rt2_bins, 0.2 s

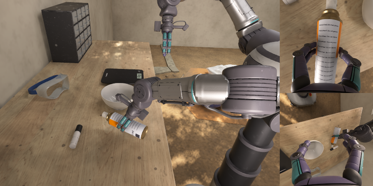R 359 -111 258, 1 43 -90, 9 90 43, 66, tips 0 -39 97, 8 39 97, -8 39 97. L 486 36 66, 37 -23 -90, -47 -88 3, 39, tips 0 27 96, 8 -23 97, -8 -23 97. Camera 463 477 461, -4 -85 -53, -100 1 5

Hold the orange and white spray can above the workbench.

0 139 131 114 150 130 124 67 128 121 127 128 132 127 128 132 127 127 130 134 130 120 99 182 128 128 128 128 128 128 128 128 128
